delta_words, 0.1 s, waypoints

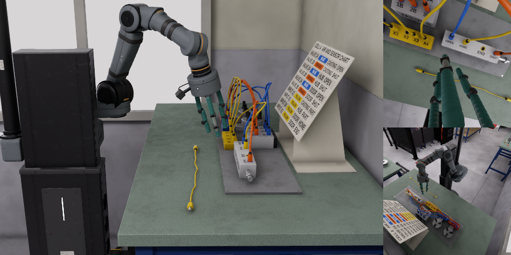R 81 470 1526, 25 96 13, 86 -16 -49, 52. Base. Camera 1444, 0 29 96, 100 1 0

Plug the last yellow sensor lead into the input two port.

R left 15 up 3 away 15 tipaway 11 cw 9 tipleft 10 B501500500
